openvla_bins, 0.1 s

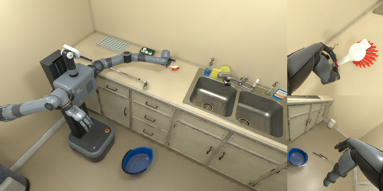R -371 160 1094, -2 65 76, 87 39 -31, 96, tips 17 -13 122, 29 106 123, 6 107 125, -18 107 121. L 241 -297 1761, -4 66 75, -39 68 -62, 6, tips 17 -29 107, 25 -58 109, 6 -45 65, -13 -42 58. Camera 2076, 5 -66 -75

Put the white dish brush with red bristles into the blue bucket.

128 128 128 128 128 128 255 128 128 128 128 128 128 128 128 128 128 128 128 128 125 123 128 128 128 0 128 128 128 128 128 128 128 128 128 128 128 128
